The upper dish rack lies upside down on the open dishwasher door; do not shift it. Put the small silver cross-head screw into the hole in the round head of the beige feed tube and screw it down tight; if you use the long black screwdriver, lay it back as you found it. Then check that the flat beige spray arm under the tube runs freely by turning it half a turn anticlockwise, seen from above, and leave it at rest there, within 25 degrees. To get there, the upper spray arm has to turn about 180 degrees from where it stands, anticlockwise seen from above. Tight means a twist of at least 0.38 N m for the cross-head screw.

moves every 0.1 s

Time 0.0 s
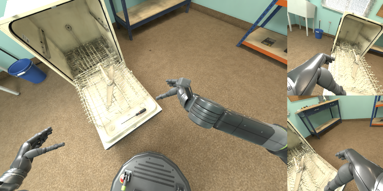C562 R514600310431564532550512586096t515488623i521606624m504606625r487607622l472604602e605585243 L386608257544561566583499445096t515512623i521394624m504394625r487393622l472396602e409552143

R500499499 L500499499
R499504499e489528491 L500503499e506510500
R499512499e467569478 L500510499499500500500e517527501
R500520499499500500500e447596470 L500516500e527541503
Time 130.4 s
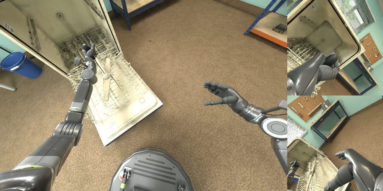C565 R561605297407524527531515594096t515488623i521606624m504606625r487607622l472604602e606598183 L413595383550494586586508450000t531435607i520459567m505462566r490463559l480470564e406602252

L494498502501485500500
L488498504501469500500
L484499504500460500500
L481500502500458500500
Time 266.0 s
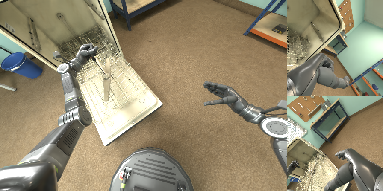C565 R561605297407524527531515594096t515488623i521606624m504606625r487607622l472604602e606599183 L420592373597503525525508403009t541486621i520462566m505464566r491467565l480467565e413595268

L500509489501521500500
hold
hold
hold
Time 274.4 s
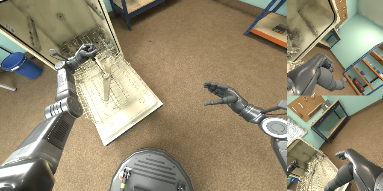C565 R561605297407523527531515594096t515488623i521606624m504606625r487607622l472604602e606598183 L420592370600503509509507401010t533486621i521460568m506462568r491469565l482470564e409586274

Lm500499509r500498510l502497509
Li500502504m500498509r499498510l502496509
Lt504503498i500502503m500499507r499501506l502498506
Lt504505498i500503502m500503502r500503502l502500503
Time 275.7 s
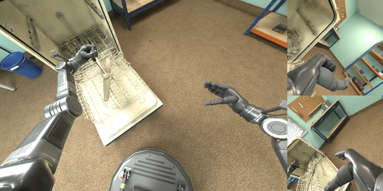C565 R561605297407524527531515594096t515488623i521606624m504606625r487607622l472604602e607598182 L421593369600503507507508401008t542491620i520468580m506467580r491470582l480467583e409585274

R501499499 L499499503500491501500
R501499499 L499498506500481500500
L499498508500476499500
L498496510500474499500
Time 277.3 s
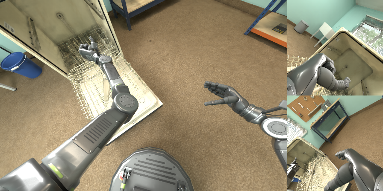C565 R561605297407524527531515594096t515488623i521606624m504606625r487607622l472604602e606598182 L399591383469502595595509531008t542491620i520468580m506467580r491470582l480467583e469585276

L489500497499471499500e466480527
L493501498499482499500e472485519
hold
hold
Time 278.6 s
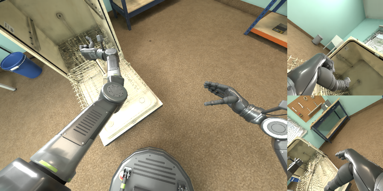C565 R561605296407524527531515594096t515488623i521606624m504606625r487607622l472604602e606598182 L395591382444503583582508556010t542491620i519465572m506465570r491471567l482471569e460579283

Li501498497r499497497l501499496
Li501498497m499498496r499497497l501499496
L500499498i500497497m499498496r500498496l501498496
Lm499498495l501498496
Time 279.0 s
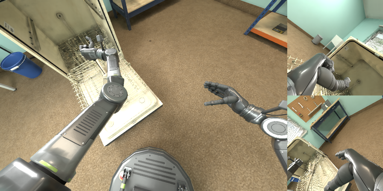C565 R561605296407524527531515594096t515488623i521606624m504606625r487607622l472604602e606598182 L395591382444503583583508556012t542490620i520463568m505464568r491469565l481470565e460579283

Li499497497m500498495l501498496
Lr499498496l502498495
Li500498497m501498495l502499494
hold
L499503499
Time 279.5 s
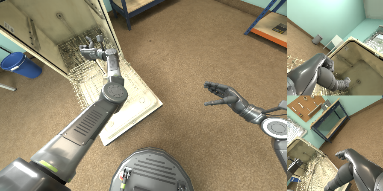C565 R561605297407524527531515594096t515488623i521606624m504606625r487607622l472604602e606598182 L395591382444503583583508556013t542490620i520462567m506463567r491468565l481469564e460579283

L499506499499502500500
L502507500499511500500e505521486
L507507502499521500500t499500500i501498497m500497497e511535473
L511506503500528500500m499497497e511539468
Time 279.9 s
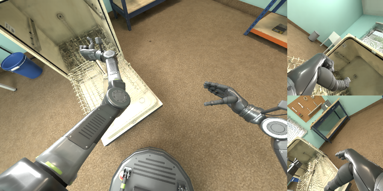C565 R561605297407523527531515594096t515488623i521606624m504606625r487607622l472604602e606598183 L396592384456504590589508544013t542490620i520461567m506463567r491468565l481469564e462585279

L514505502500534501500i501498496e510533470
L516505500501538502500
L517504497501540502500m499498496
L516503495501541502500i500498495m499498495e482524483
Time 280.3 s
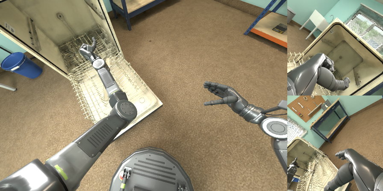C565 R561605297407524527531515594096t515488623i521606624m504606625r487607622l472604602e606598183 L404592385503504600600508497014t541490620i521461567m505462567r491468565l482469564e467593270

L515502493502542501500e451538476
L513502491501543501500e416546469
L515503488500545501500e395536467
L516506485500546502500e400513480
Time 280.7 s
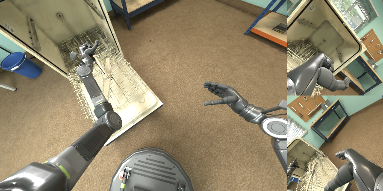C565 R561605297407524527531515594096t515488623i521606624m504606625r487607622l472604602e606598183 L413592382556503583582507444015t541491620i521460566m505462567r491467565l482469564e442606261

L514506483500546502500
L510506481501545501500
L505506482501541501500
L502506484501534500500
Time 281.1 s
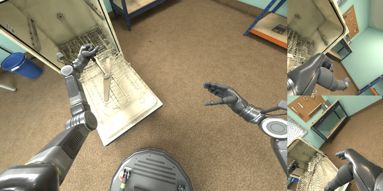C565 R561605297407524527531515594096t515488623i521606624m504606625r487607622l472604602e606599183 L419592375592504538538508408015t541491620i521460566m505462567r491467565l482469564e417600264

L501506487501529500500
L500506488501524500500
L500506491501515501500
hold
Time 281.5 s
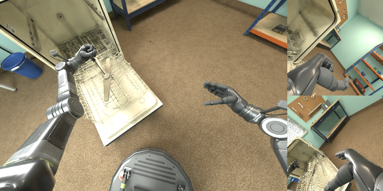C565 R561605297407524527531515594096t515488623i521606624m504606625r487607622l472604602e606599183 L420592370599503510509508401015t541491620i521460566m505462567r491468565l482469564e409586274

Li500497497m501497496
hold
L499506498501502500500i499502502m501502502r500501505l502500503
Li500503503m500500507r500499509l501497509
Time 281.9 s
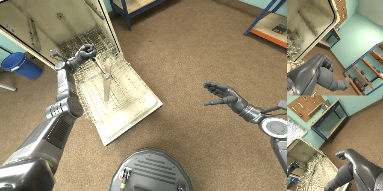C565 R561605297407524527531515594096t515488623i521606624m504606625r487607622l472604602e606598183 L420592370600504509508508401015t541491620i521460567m506462568r491468566l482470565e409586274

Lm499499509r499498509l501497509
Lt500502500i501503503m499498510r499499508l500496509
Lt500503500i500503502m499501505r500502504l501499505
L501497497t501501500i500503502m500504502r500503502l502501503
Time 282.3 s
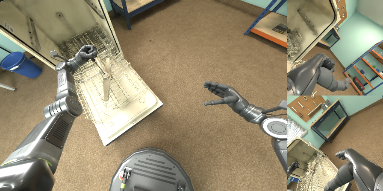C565 R561605297407524527531515594096t515488623i521606624m504606625r487607622l472604602e607598182 L420594369600504507507508401014t541492620i521464572m505461579r491467578l481467577e409585274

Li499503502m500505501r501504502l503502502
Lt501499500i499502503r500503503l503501502
Lt500499500i499501504r500502503l502500503
Li500501505r500501502l502498504
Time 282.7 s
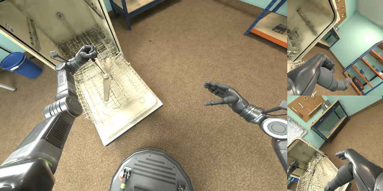C565 R561605297407524527531515594096t515488623i521606624m504606625r487607622l472604602e607598182 L420594369600503507507509401010t542492620i520467575m505466580r492470581l481469580e409585274

L501499499i500501505m501500500r500500501l501498503
Ll501497502
Lr499500500
hold
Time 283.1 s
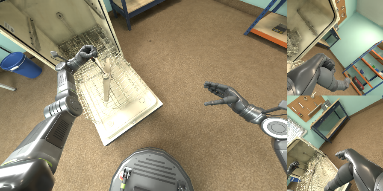C565 R561605297407524527531515594096t515488623i521606624m504606625r487607622l472604602e607598182 L420594369600503507507509401009t542491620i520468580m506466580r491470582l480467583e409585274

hold
hold
L501499498
hold
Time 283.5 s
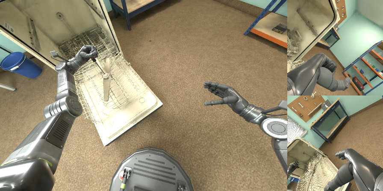C565 R561605297407524527531515594096t515488623i521606624m504606625r487607622l472604602e607598182 L420594369600503507507509401009t542491620i520468580m506466580r491470582l480467583e409585274

hold
L500498498
hold
hold
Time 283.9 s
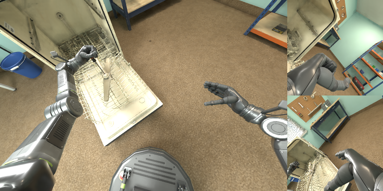C565 R561605297407524527531515594096t515488623i521606624m504606625r487607622l472604602e607598182 L420594368600503507507508401009t542491620i520468580m506466580r491470582l480467583e409585273

L500498504500490500500
L499497509500479500500
L499498510500473500500
L497496512500469500500
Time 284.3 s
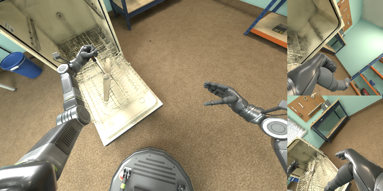C565 R561605297407524527531515594096t515488623i521606624m504606625r487607622l472604602e607598182 L420593372595504530529508405009t542491620i520468580m506466580r491470582l480467583e415597266

L493496515500461500500
L490496515500456499500
L488496511501458499500e542519485
L488495509502463500500e554508500
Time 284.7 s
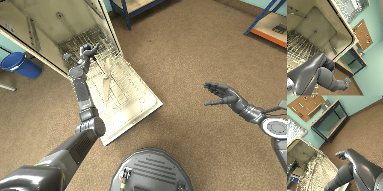C565 R561605297407524527531515594096t515488623i521606624m504606625r487607622l472604602e607598182 L415593380565504576575508434009t542491620i520468580m506466580r491470582l480467583e430608257

L486495508502463500500
L484496507501459499500
L484498505500456499500
L487499503499456500500e568442537
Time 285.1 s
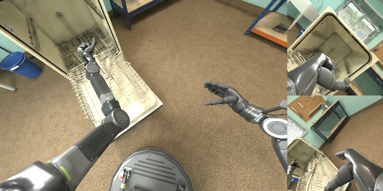C565 R561605297407524527531515594096t515488623i521606624m504606625r487607622l472604602e606598182 L405591383516502599598509484009t542491620i520468580m506466580r491470582l480467583e461599266

L489500501499457500500e535449534
L488501498498461499500e506464528
L488501496499465499500e485476525
L487500496499468499500e468479528
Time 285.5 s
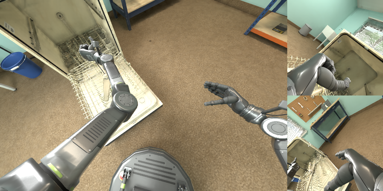C565 R561605297407524527531515594096t515488623i521606624m504606625r487607622l472604602e606598182 L398591383462502593592509538009t542491620i520468580m506466580r491470582l480467583e468584277

L490500496499477499500e469483522
Le481490513
hold
L500498500500500500500
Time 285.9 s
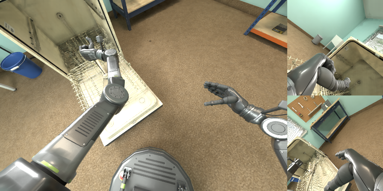C565 R561605297407524527531515594096t515488623i521606624m504606625r487607622l472604602e606598182 L395592381444503583583508556009t542491620i520468580m506466580r491470582l480467583e461580282

hold
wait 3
L499499499
L498499499
hold
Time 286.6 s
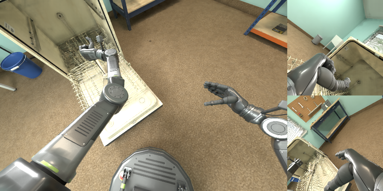C565 R561605297407524527531515594096t515488623i521606624m504606625r487607622l472604602e606598182 L395592382444503583583508555009t542491620i520468580m506466580r491470582l480467583e460580282

hold
hold
Li499499495m500501492r500502491l503503493
Lr501503489l504504491
Li500499495m500500492r501503490l503504491
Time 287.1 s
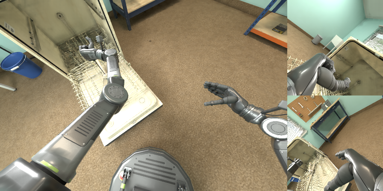C565 R561605297407524527531515594096t515488623i521606624m504606625r487607622l472604602e606598182 L394592382444503583583508555009t542491620i519467576m506467573r492472574l481470576e460580282

Li500498496m499499495r500500493l503502492
Li500498496m499498495r499499495l503502491
Lm499498495r499498496l503502491
Li501498497m499497496r499497497l503501491
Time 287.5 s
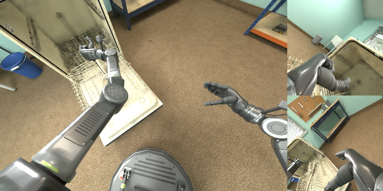C565 R561605297407524527531515594096t515488623i521606624m504606625r487607622l472604602e606598182 L394592382444503583583509555011t542491620i519465571m505466569r492471567l482473566e460580282

Li501498497m500497497r499497497l503499493
Li501497497m500496498r499497497
Li500497497m501496498r499497497
Lr499497497
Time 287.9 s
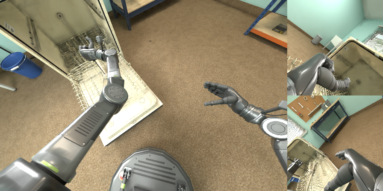C565 R561605297407524527531515594096t515488623i521606624m504606625r487607622l472604602e606598182 L394592382444503583583509555013t542491620i520463569m506464569r491469565l483472563e460580282

hold
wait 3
L501499499
hold
hold
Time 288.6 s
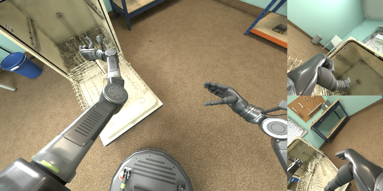C565 R561605297407524527531515594096t515488623i521606624m504606625r487607622l472604602e606598182 L395592382444503583583509555013t542491620i520462569m506464569r491468565l483472563e460580282

hold
L500503498
L500507498500501499500
L503507500500510498500e505520486
L508507503500521498500e511534474
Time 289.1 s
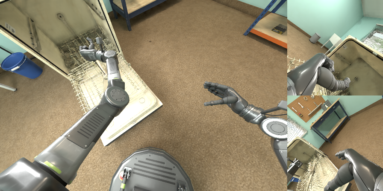C565 R561605297407524527531515594096t515488623i521606624m504606625r487607622l472604602e606598183 L395592383452503588587509548014t542491620i520462569m506464569r491468565l483472563e461583281

L513506504500529499500e512537468
L515505503500534499500
L516505501501538499500i500498496m499498496r499498495
L517503498501540500500i500499495m498498494r498498495
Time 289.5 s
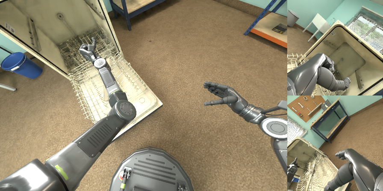C565 R561605297407524527531515594096t515488623i521606624m504606625r487607622l472604602e606598183 L403592385498504600600509502014t542491620i520461568m506463568r491468565l483471563e466593271

L518503495501541500500i500499494r498499494e485521485
L516503492501542500500i500499494m498499493r497499493e453536478
L514503490500543499500m499499493r497499493e421542471
L516504488500544499500i501499494m500499493r497499492e400531471
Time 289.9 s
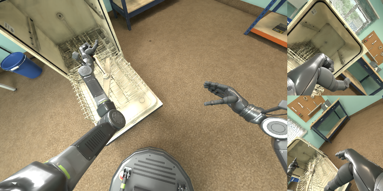C565 R561605297407524527531515594096t515488623i521606624m504606625r487607622l472604602e606598183 L412592382551503586585509449014t542491620i520462567m504464567r490468564l482472562e452604263

L516506487499545500500e404510483
L513506484499546501500
R500500500 L510506483500545500500
L506506483500540500500
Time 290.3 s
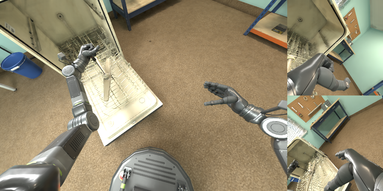C565 R561605297407524527531515594096t515488623i521606624m504606625r487607622l472604602e606598183 L420592376591504542542509409014t542492620i521462566m505464566r490469563l482472562e421602263

L502506484500533500500
L501507486500529500500
L500506488500522499500
L499506492500513499500
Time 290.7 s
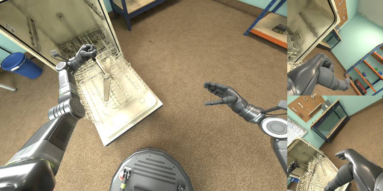C565 R561605297407524527531515594096t515488623i521606624m504606625r487607622l472604602e606598183 L421592370599503510510509401014t542492620i521462566m505464566r490469563l482472562e410588273

hold
hold
L500507497
Lt492500501i500502503m500501505r500501506l502499506
Li500502504m500499508r500499509l502497509
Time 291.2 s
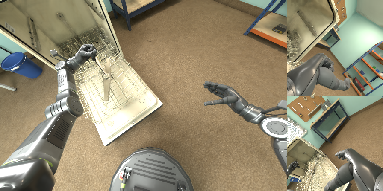C565 R561605297407524527531515594096t515488623i521606624m504606625r487607622l472604602e606598183 L421592370600504508508509401013t540492620i521463567m505465567r490469565l482472563e409585274

Li500502504m501499509r500499509l502497509
Li500502504m501498509r500499508l501497508
Li500502503m500501505r500502504l502499505
Li500503503m500504502r500503502l502501503
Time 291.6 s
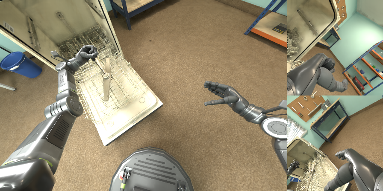C565 R561604297407524527531515594096t515488623i521606624m504606625r487607622l472604602e607598182 L421594369600503507507508401012t534492621i521466573m506464579r491468576l481470575e409585274

L500498498i499502503m500504501r500503503l502500504
Li499501504r500502504l501498506
Li499501505m500500501r500500505l500496507
L501499498i499501504
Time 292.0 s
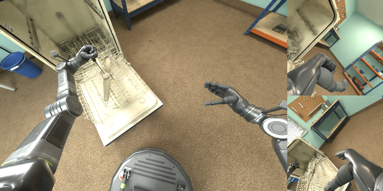C565 R561605297407524527531515594096t515488623i521606624m504606625r487607622l472604602e607598182 L420594369600503507507509401009t534491621i520468578m506467580r491471581l480470581e409585274

hold
Li500500501l501498501
hold
hold
L499499504500490501500l501499500
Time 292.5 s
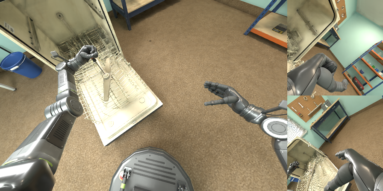C565 R561605297407524527531515594096t515488623i521606624m504606625r487607622l472604602e607598182 L421594369600503507507509401009t534491621i520469580m506467580r491470583l480467583e409585274

L498499507500480501500
L498499508500475500500
L497497510500472499500
L494497513500464499500
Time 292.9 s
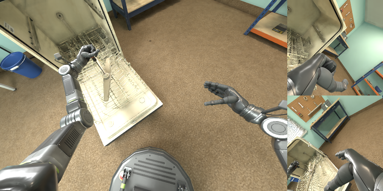C565 R561605297407524527531515594096t515488623i521606624m504606625r487607622l472604602e607598182 L419594374592504538538508408009t534492621i520469580m506467580r491470583l480467583e417600263

L491497515500457500500
L489496512500458500500e540521483
L489493509502462499500
L488494507502464499500
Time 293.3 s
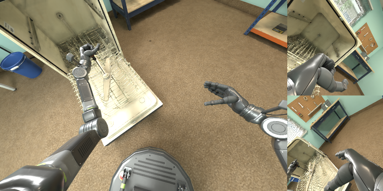C565 R561605297407524527531515594096t515488623i521606624m504606625r487607622l472604602e607598182 L413593381558504582581508442009t534492621i520469580m506467580r491470583l480467583e434609256

L487495506501464500500
L486497505500464500500
L485498504500462500500
L486500503499460500500
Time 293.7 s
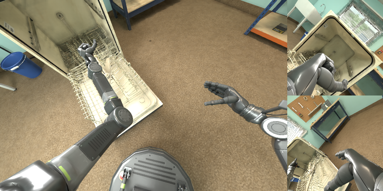C565 R561605297407524527531515594096t515488623i521606624m504606625r487607622l472604602e606598182 L404591383510502599599509490009t534492621i520469580m506467580r491470583l480467583e464597267

L488501501499459500500e525451533
L490500499499463499500e499467527
L489501497499467498500e480478525
L490500497499471499500e467480527
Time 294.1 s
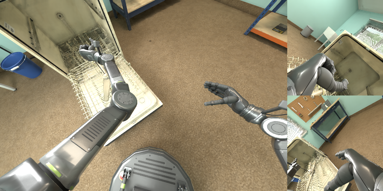C565 R561605297407524527531515594096t515488623i521606624m504606625r487607622l472604602e606598182 L397591382459502591591508540009t534492621i520469580m506467580r491470583l480467583e468583278

L493499498499480499500e471484521
hold
hold
L500498500500500500500
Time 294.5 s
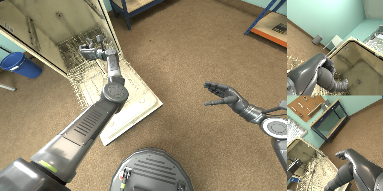C565 R561605296407524527531515594096t515488623i521606624m504606625r487607622l472604602e606598182 L395591381444503583583508556009t534492621i520469580m506467580r491470583l480467583e461579283

hold
hold
Li500499495m500501492r501503490l502504491
Lr501503489
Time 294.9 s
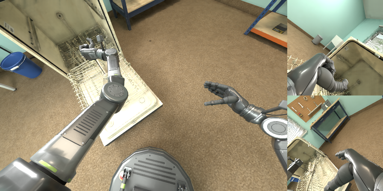C565 R561605297407524527531515594096t515488623i521606624m504606625r487607622l472604602e606598182 L395591382444503583583508556009t534492621i520468579m506467578r491471581l480468581e461579283

Lt502501500i500499496m499501492r501502490l502504491
Lt502502500i500498496m499499494r500500494l502502492
Lt501502500m500497496r499498495l502500494
Li500498497r499498496l501499495
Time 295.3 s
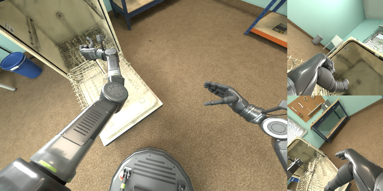C565 R561605297407524527531515594096t515488623i521606624m504606625r487607622l472604602e606598182 L395591382444503583583508556012t535493621i520466573m505467570r492472569l481472569e461579283

Li500498497m501496499r499498496l501499496
Li500498497m501496498r499497496l501499496
Lt499500500i500498497l502498495
Li500498497m499497496l502498495
Li500497497m499498495r499498496l503499494
Li501497497m498499494l503499493
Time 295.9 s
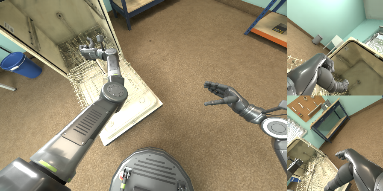C565 R561605297407524527531515594096t515488623i521606624m504606625r487607622l472604602e606598182 L395591382444502583582508556016t534493621i520462568m505462568r491470566l481470566e461579283

Lm498499493l504499493
L499502498
L499507498
L501510499498506500500t508500499i500498497m501497497e501514491
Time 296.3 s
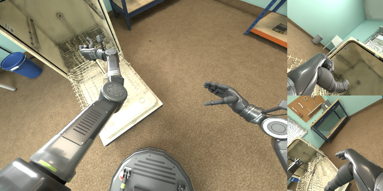C565 R561605297407524527531515594096t515488623i521606624m504606625r487607622l472604602e606598182 L395591382444502583582508556017t534493621i521461567m504463567r491470566l481471564e460579283

L506510501498517500500i500498496m502497497e511530477
L510509503498527500500i499498495m503497497e514539468
L514508503499533500500i499499494m502498495
L516507501500537501500m501498494
